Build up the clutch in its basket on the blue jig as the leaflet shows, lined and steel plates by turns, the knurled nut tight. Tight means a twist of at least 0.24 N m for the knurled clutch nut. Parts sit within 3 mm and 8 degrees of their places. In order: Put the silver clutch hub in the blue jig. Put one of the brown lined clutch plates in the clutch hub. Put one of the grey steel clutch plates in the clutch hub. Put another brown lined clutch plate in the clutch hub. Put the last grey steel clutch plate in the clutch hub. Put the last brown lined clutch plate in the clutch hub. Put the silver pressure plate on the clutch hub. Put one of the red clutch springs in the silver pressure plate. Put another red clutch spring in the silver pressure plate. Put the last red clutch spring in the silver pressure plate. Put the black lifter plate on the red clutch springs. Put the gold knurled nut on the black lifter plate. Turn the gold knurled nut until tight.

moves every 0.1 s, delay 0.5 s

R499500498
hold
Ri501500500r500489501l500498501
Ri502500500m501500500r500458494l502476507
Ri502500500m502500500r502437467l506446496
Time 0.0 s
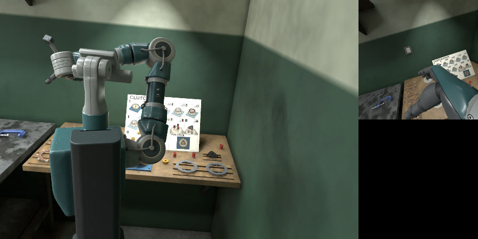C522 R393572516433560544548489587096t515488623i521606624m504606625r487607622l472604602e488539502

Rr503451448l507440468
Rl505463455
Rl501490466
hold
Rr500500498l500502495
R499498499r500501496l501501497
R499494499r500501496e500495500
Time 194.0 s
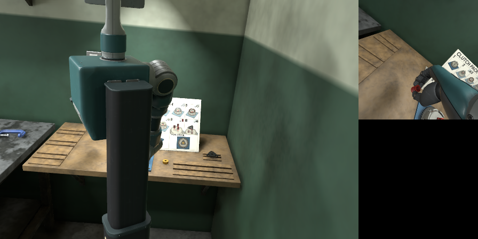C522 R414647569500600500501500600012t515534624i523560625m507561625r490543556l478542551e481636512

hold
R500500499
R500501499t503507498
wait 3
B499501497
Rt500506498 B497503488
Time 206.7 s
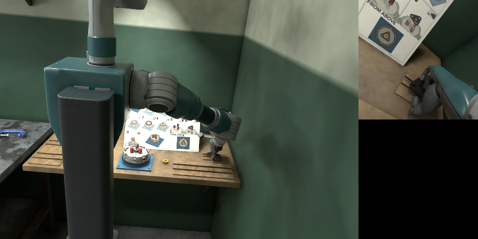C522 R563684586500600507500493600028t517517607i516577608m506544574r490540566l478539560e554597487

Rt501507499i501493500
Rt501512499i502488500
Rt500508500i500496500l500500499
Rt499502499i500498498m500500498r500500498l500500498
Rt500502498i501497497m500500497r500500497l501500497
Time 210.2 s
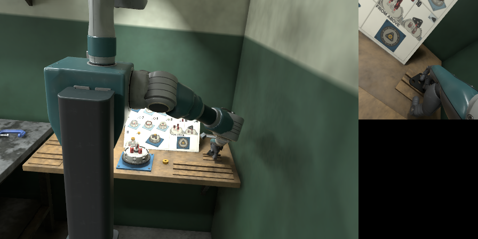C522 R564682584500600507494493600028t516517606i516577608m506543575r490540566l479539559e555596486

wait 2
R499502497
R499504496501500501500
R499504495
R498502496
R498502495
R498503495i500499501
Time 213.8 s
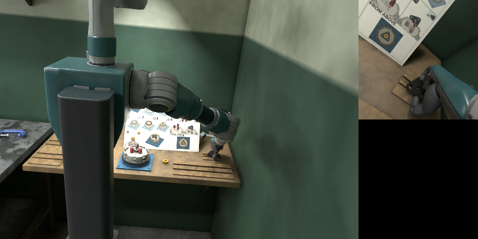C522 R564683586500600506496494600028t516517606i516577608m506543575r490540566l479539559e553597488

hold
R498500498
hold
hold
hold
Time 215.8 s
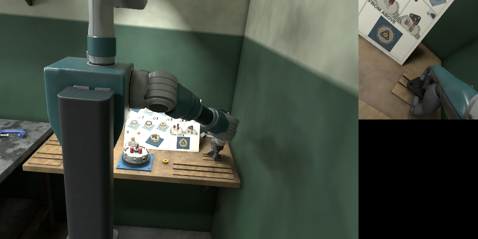C522 R565684587500600506496494600028t516517606i516577607m506543575r490540566l479539559e551598489

hold
R499497497
hold
hold
R498498498
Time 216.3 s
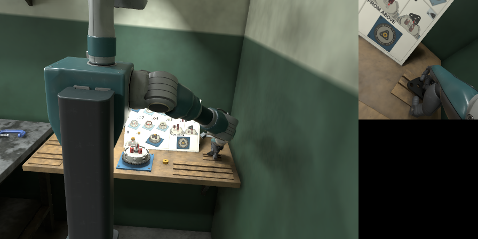C522 R565684587500600506496494600028t516517606i516577607m506543575r490540566l479539559e551598489

hold
hold
R498499498
Rt500503500i500497500
Rt501508500i501492500
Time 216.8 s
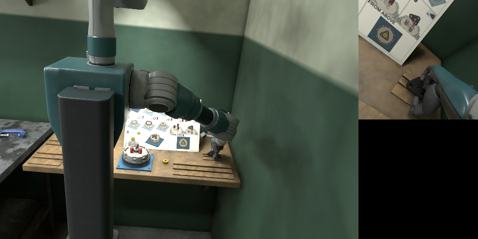C522 R565683587500600506496494600028t516517606i516577607m506543575r490540566l479539559e552598489

R499499498t501512500i501488500
Rt501508500i500498500
Rt500502498i501497498m500500499r500500499l500500499
Rm500500497r500500497l500500498
hold
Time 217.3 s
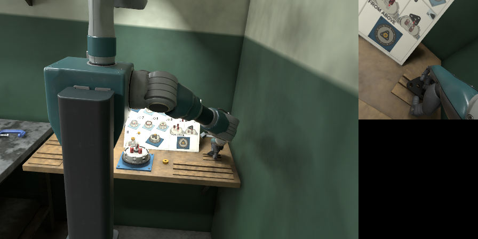C522 R565684587500600506496494600023t516520607i516574608m506543575r490540566l479539559e552598489

Ri500496499m500500497r500500497l500500498
hold
Rt500504499i501495499m500500497r500501498l500501498
hold
R498498498t500505499i501493499m500500497r500501498l500501498
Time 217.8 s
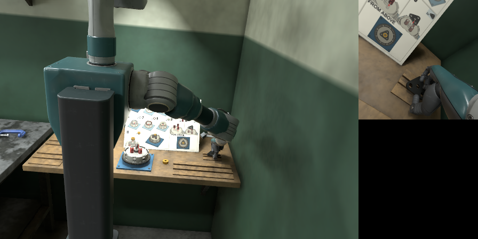C522 R565684587500600506496494600023t517521606i517573607m506543571r490540563l479539557e552598489

R498496498t500507498i501491498m500501498r500501498
R498493498t500508498m500501498r500501498l500500498
R498490498t500509498i501490497r500501498
R499488498t500510497i501489496m500500498e506491500
R498487499t500511497i502488496r500501498l501501499
R499486499
Rt500513496i502487495m500500499l500501499
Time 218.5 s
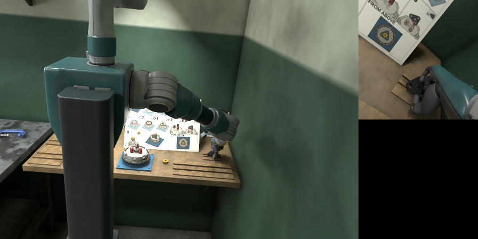C522 R565683586500600506496494600023t517521606i517573608m506544567r490541560l478541554e552597488

R499495498
R498498498
Rm500501499r499500499l500500499
R498497498
R498491496
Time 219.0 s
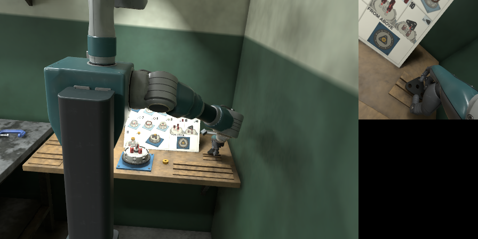C522 R565678587500600506496494600023t517521607i517572608m506544565r490543558l479541552e556593487

R498484494
R499481493
R499483494
R498489496
hold
hold
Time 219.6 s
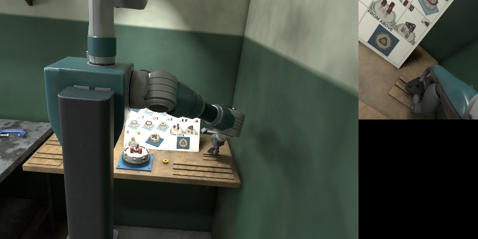C522 R565676586500600506496494600023t516521607i517572608m506545563r489543556l478542551e558591486

hold
R490495496501500500500
R480491493503500500500
R470487490505500500500
R464485487506500500500
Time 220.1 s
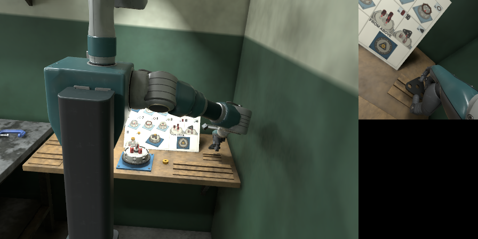C522 R565671585500600506496494600023t516521607i517572608m506545563r489543556l478542551e561588483

R459483487507499501500
R457483487508499501500
R457483487508500501500
R458483486508500501500
R458483487507500501500
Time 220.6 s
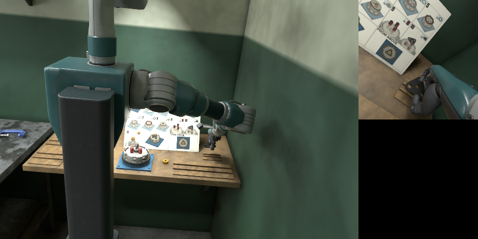C522 R554666582500599512496488599023t516521607i517572608m506545563r489543556l478542551e565585478

R458485487506499501500
R457487488504499501500
R456489487503499501500
R455490487
R456492487500499501500e492511506
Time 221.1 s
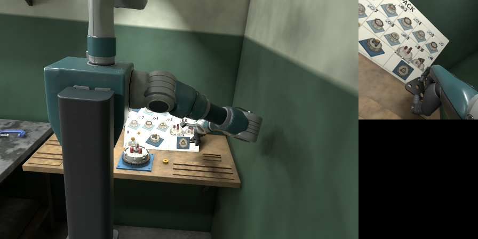C522 R532657576499597526495474597023t516521607i517572608m506545563r489543556l478542551e567590469

R456494487498499502500e491510509
R456495487497499502500e489512511
R455497487496499502500
R455498487494499501500
R455499487493499501500
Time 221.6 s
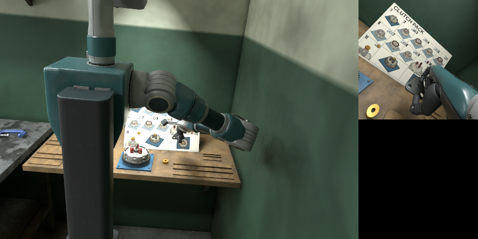C522 R508652570496595530494470595023t516521607i517572608m506545563r489543556l478542551e563596468

R455500487493499502500
R456501486492499502500
R457501487492499502500e477512518
R460505488493499502500e478511516
R466510490494499501500
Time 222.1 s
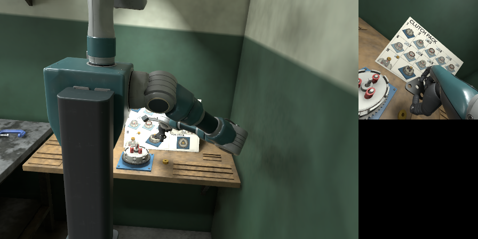C522 R487651564493597522494478597023t516521607i517572608m506545563r489543556l478542551e555605476

R479514493
R490515496
R498511498
R499504499500500501500
hold
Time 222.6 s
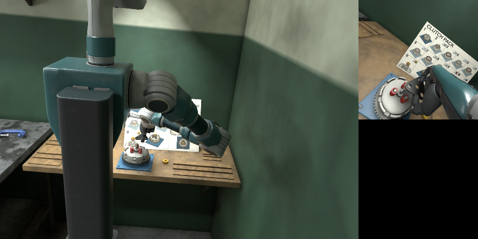C522 R466653558489599509493490599023t516521607i517572608m506545563r489543556l478542551e543612484

hold
hold
hold
hold
R500499500
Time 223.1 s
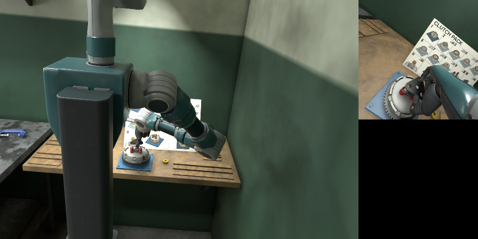C522 R464658557488599508493492599023t516521607i517572608m506545563r489543556l478542551e541614483

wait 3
R498501499500500502500
R497503498500500503500
R498503498
R499501499500500501500
R499499499
hold
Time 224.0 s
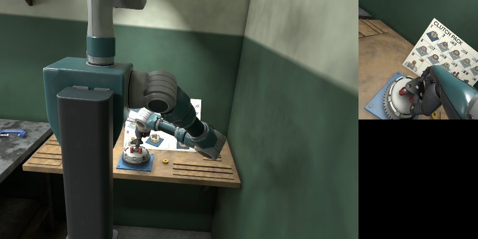C522 R464658558487599508493491599023t516521607i517572608m506545563r489543556l478542551e541614483

hold
R499502499501500500500
R499504498501501501500
R499504498
R499501499501500500500
hold
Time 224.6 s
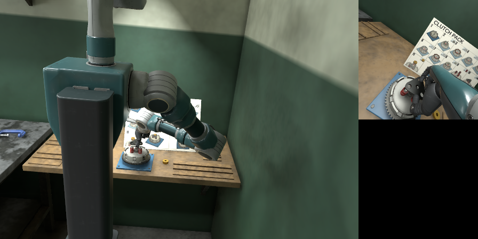C522 R464659557485599507493492599023t516521607i517572608m506545563r489543556l478542551e541615482

hold
R499504499
R499509499
R499510499
R499507499
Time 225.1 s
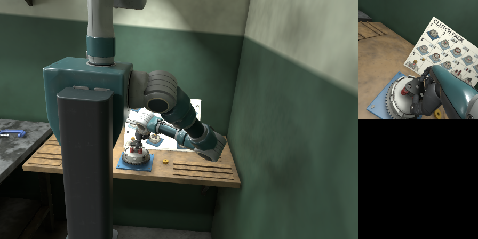C522 R464660557485598509494490599023t516521607i517572608m506545563r489543556l478542551e541615481

hold
hold
hold
hold
R500500500
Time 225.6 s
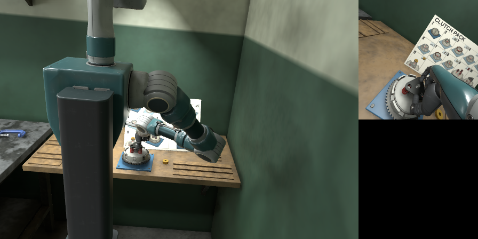C522 R463664557485598509493490599023t516521607i517572608m506545563r489543556l478542551e540616480

hold
hold
hold
Rt500507498i501493497
Rt501500500i500499500
Rt500499500i500501500
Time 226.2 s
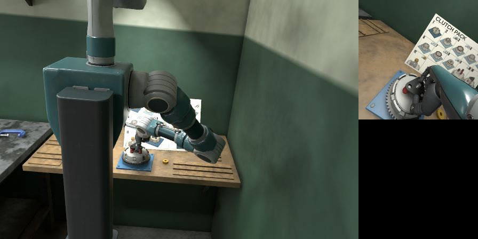C522 R464664557485598509493490599023t516521607i517572608m506545563r489543556l478542551e540616480

Rt500498500i500502500
Rt499497500i499503500
Rt499497500i499504500m500500501
Rt500498500m500499505r500498504l500500503
Rm500498507r500499504l501498505
R499494499m500499507l500499503
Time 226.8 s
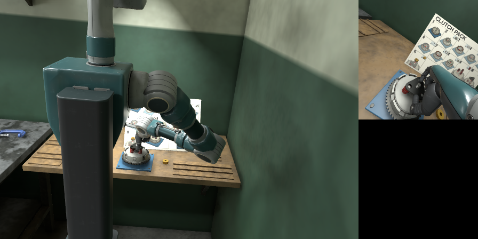C522 R464664557485598509493490599025t516520607i517573608m506545563r489543556l478542551e540616480

R499484499m500500505r500499505l501498504
R499473498504500501500i500500499m500500503l501499504
R498464494511500503500m500500502r500499504l501499503e512494494
R499466491519501505500l500500502e514499480
R499475489527502507500e511509464
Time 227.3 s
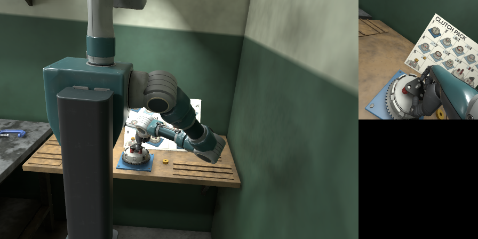C522 R464664557485598509494490599029t516517607i516577608m506543570r490541560l478540555e541616480

R498484488529502507500r500500501e505515458
R497490489524501506500
R498494494515501504500
R498498497507500502500
hold
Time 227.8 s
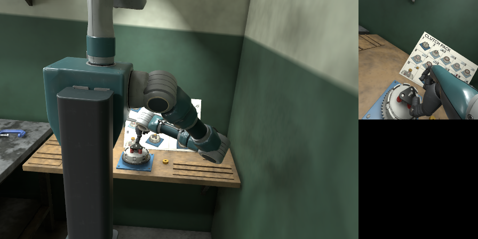C522 R464648556479592533497465594029t516517607i516577607m506544574r490540565l478539559e545616473

hold
hold
hold
Ri500500501
Rt501499504i500503506m500500505
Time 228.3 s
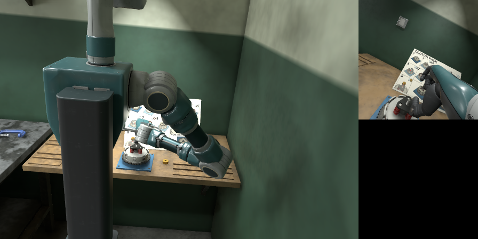C522 R463645554475580554500444583029t516517607i516577607m506544574r490540566l478539560e545620463

Rt502492512i501512514m499502521
Rt501482516i503522516m498522542
Rt497476511i505522509m500555543
Rt499482504i506510503m501553527
Rt499490499i505505499m502536507
Rt500496499m501516499
Rm500508499
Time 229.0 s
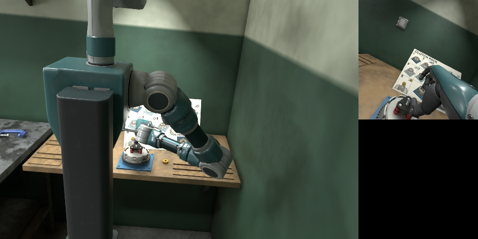C522 R463645554475580554500444583047t518507620i517592623m505547599r490540566l478539560e545620462

R500500499t499505501i501500500m500499500
R508499499501501498500t499513501i500495500m500490500
R520499499501503497500t500516501i500491500m500488500
R535501499499504494500t500513500m500488500
R546504500495505492500t500512500i500496498m500488500
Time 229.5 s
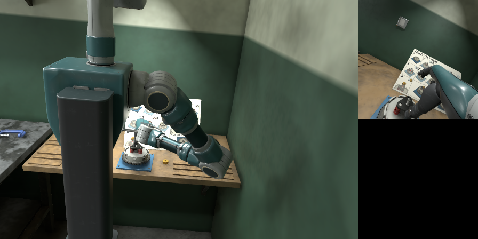C522 R463645554475580554500444583096t516488623i523602625m506605625r490540566l478539560e545620462

R548510501487505491500t500513500i500494499m500488500e529468505
R545516502479504491500t500507500i500490500m500488500
R538521505473503491500t500504500i500489500m500495500
R531524505471502493500t500502500i500490500m500495500
R524529508474501494500t500506500i500499500r500500499
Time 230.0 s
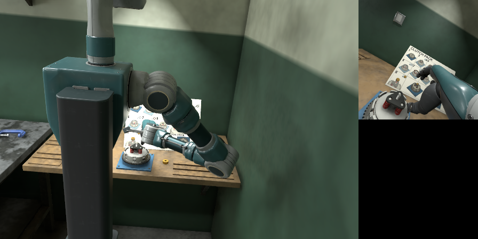C522 R477646554484583553500446584068t515508624i523592626m506589625r490540566l478539560e552615459

R519535513478501495500t500499500i500499500m500499500r501500500
R511533515486501497500t500503500i500496500m500498500
R504525513494501499500t501513498i500490499m500493499r500501498l501500498
R500515507t500501500i500499500m500499500r499500500l501500500
R499505501500500500500t500496500i500502500m500502500
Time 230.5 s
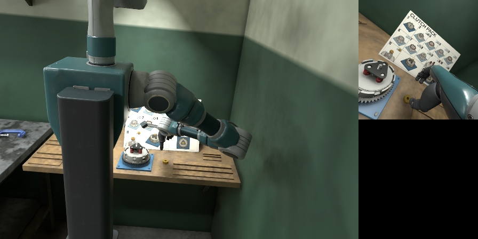C522 R497658555498599513500487599045t515517624i523578626m506577625r490540566l478539560e560602469

R499500499r500500501l500500501
hold
hold
R498507499
R498516498e497504501
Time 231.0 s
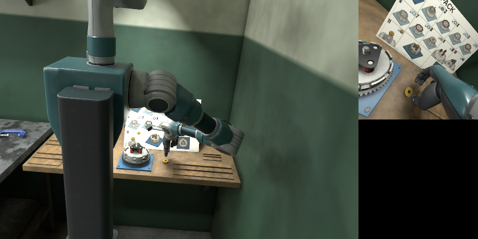C522 R500670560500600500500500600041t515520624i523576625m506575625r490540566l479539559e555605475

R498521497
R499518499
R498516498
R498513499
R499508499
